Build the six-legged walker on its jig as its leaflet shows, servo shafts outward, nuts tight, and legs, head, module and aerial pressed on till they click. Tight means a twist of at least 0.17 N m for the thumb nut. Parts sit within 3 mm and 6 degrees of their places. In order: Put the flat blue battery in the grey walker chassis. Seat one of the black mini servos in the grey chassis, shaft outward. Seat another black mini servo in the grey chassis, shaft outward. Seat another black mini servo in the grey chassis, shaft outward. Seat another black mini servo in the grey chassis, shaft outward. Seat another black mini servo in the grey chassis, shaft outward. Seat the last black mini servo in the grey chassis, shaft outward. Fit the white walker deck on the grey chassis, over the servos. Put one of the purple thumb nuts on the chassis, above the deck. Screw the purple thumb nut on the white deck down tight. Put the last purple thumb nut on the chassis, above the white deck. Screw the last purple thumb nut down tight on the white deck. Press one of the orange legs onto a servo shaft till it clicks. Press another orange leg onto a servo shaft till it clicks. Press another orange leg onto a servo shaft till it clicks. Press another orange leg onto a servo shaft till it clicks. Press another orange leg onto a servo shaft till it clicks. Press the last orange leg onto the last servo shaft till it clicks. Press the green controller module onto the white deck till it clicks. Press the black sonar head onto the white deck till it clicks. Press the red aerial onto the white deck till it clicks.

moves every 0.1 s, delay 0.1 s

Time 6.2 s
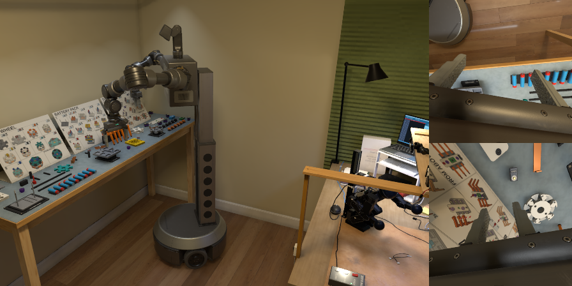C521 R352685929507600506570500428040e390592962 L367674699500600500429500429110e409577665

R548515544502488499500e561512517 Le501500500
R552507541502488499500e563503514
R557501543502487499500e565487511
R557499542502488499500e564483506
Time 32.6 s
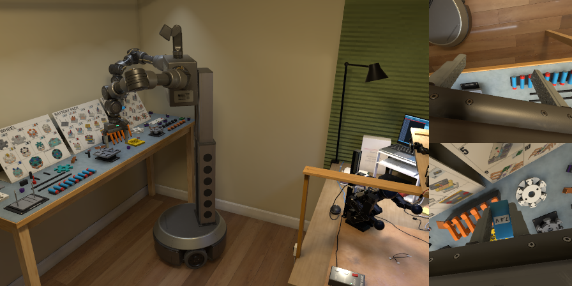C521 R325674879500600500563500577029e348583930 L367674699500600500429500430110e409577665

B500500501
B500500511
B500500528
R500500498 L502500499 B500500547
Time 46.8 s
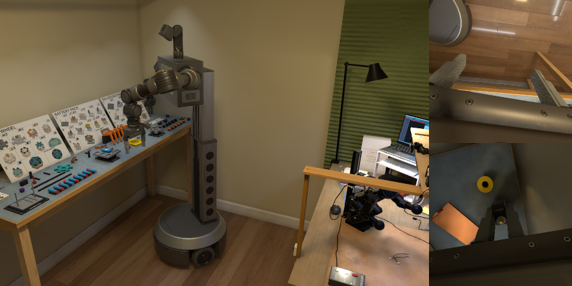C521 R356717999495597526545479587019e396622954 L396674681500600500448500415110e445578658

R503447499e524477510
R511438495
R520442488
R529462473e549474504
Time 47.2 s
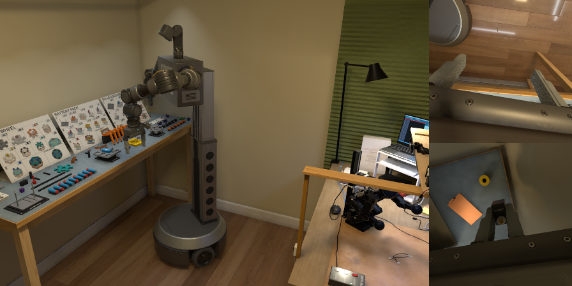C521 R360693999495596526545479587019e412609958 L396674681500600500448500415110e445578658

R530482457500502499500e549476500
R517496442499505499500e531474500
R498500433499508500500e505474502
R484502430498510500500e480474504
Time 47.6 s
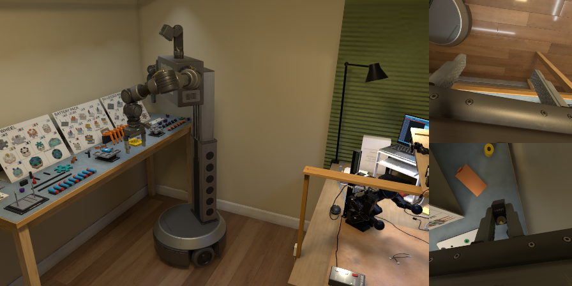C521 R368688992496596527549479585019e425602958 L397674681500600500448500415110e445578658

R478502430499512500500e463476504
R476501431499514499500e449476503 Le501500500
R476501432499515499500e439481500 Le501499500
R476502431498516499500e434492495
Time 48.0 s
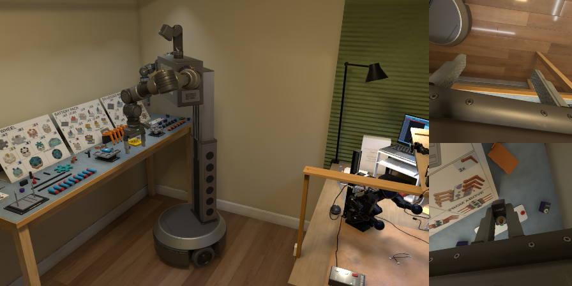C521 R359688965500596527563479575019e412592960 L396674681500600500448500415110e445578658

R476502431499517500500e433504491
R475501431499517500500
R476501436499516500500
R482500452500513499500
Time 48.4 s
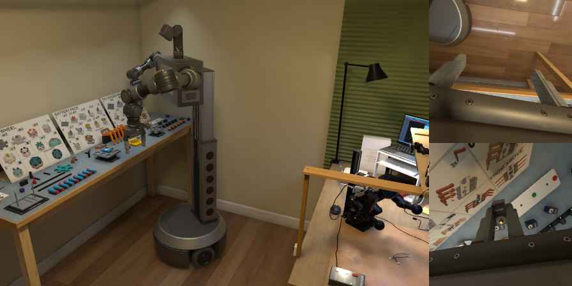C521 R349688937506597525578480559019e386591956 L397674681500600500448500415110e445577658

R490500471500508499500
R494500482500505500500
R495500485499504500500
R495500484500505500500
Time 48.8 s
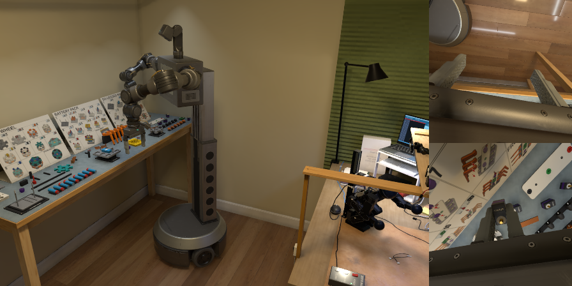C521 R344689924509597524585479549019e369594950 L397674681500600500448500415110e445577658

R494500483500505500500
R493501482500504500500
R492500479499505500500
R486498464500510500500e463497476 Le500500501
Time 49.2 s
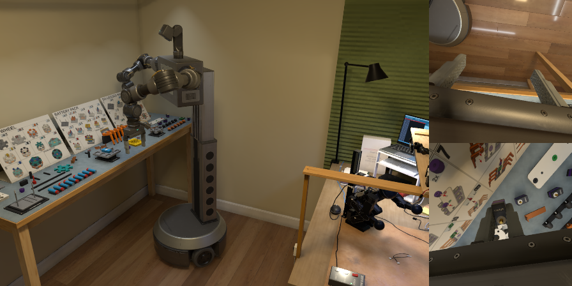C521 R342689918511597524587480544019e364595947 L396674681500600500448500415110e445577658

R480496446500514500500e446491462
R472492434501517500500e438487448
R472490430500518499500e444487446
R476488433500516499500e454484446
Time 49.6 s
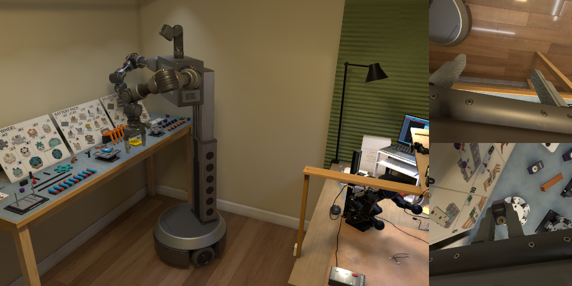C521 R334687897515597521594480526019e345592933 L397674682500600500448500415110e445577658

R477484435499515500500e460477443
R476481437499514500500e466476443
R476480438499513500500
R477482439500511500500e477485446
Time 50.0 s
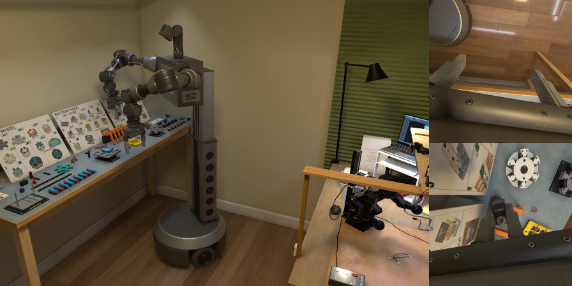C521 R324680870520597517598479506019e328584910 L397674681500600500448500415110e445577658

R478484443500509500500e482482448
R483487456500506500500e488485458
R490491473499504500500e495491475
R496495488e498497490
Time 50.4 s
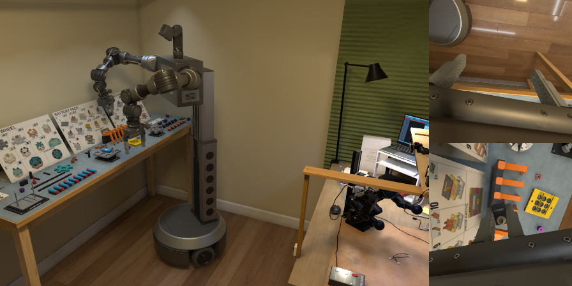C521 R316674848522596515598479494019e320577888 L396674681500600500448500415110e445577658

hold
hold
hold
B499500501
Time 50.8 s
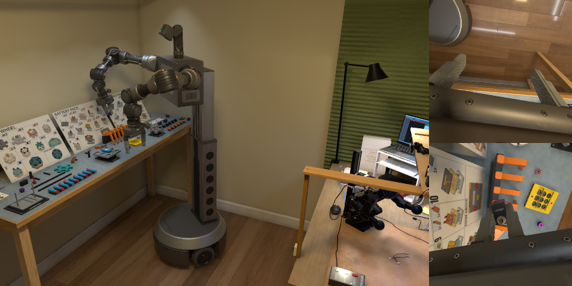C521 R315674848522597514598479494019e320577887 L397674682500600500448500415110e445577658

R500500499 B493500509
B481500523
B466499541
R505497500 L507498501 B454498555
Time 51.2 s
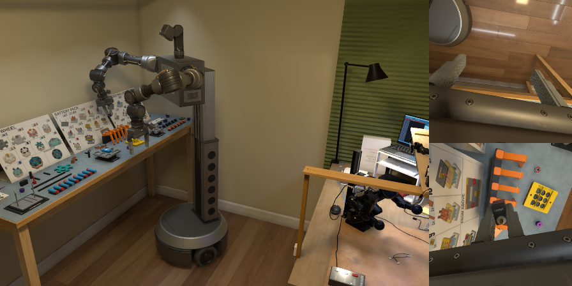C521 R317675844522596515598478498019e321577885 L405675681501600500451501413110e452577659

B445497566
B440496571
R501499500500500501500 L502499501 B438496573
L499499501 B441496568
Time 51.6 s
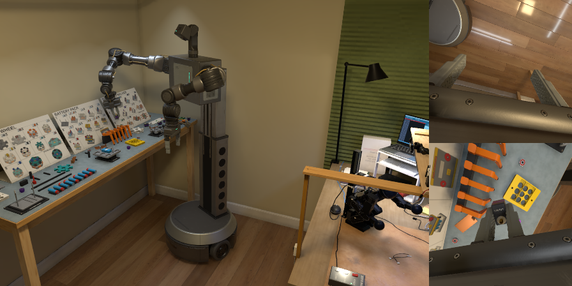C521 R335673829518597519596479516019e329577871 L453674686500600500469500405110e498577672

B447497561
R498501502 B457498550
B470499535
L496501499 B484499518
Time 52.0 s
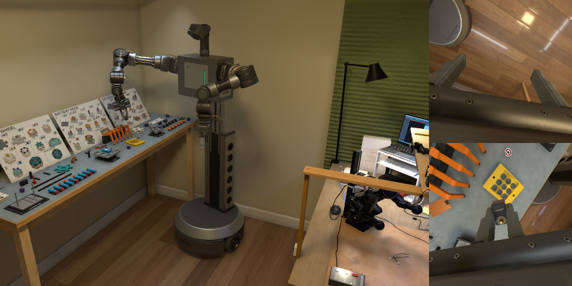C521 R352673820514597521593480532019e339577859 L491674698500600500484500401110e542577693

R496503498 B499500507
R495503499 B512500504
B524500509
B535500515
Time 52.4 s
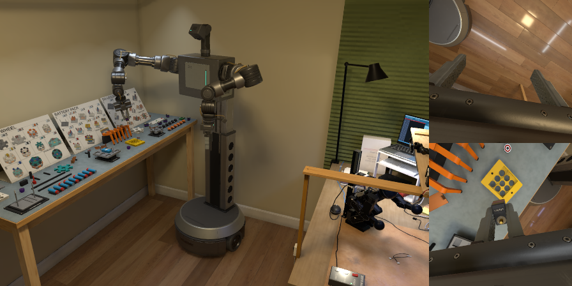C521 R350674815513597521592480534019e338577853 L493674697500600500487500401110e547577695

L500502497 B545501520
R501500497501500500500 L501502497 B554501524
B562501526
B567501526
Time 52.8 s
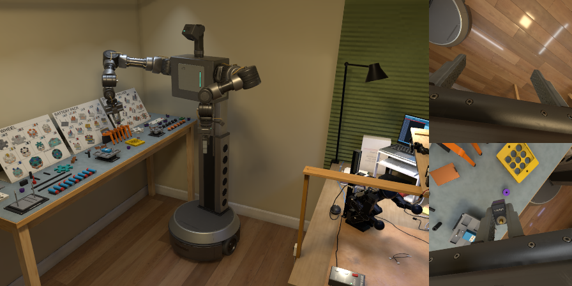C521 R340673790512597523589480540019e325577826 L489674680500600500493500400110e543577682

B570502529
B571502529
B570502528
R502498500 B568502526
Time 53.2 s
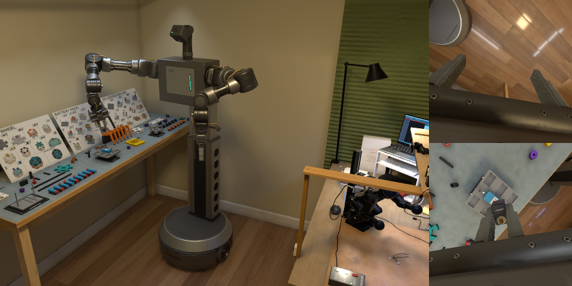C521 R328674759511597524586479546019e314577799 L485674660500600500500500400110e540577668

B563501525
B558501522
B549501519
B539501517
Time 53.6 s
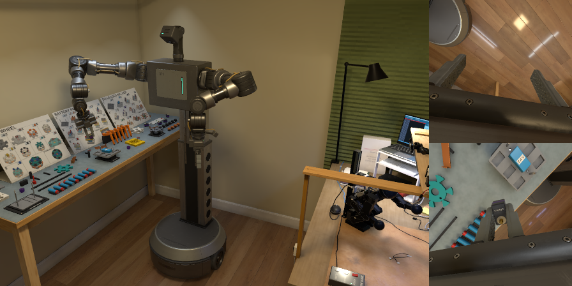C521 R319674727509596525583479552019e301577766 L482674639500600500507500400110e536577651

L501498502 B528500510
R502498504 B517500506
B506500501
B500500494
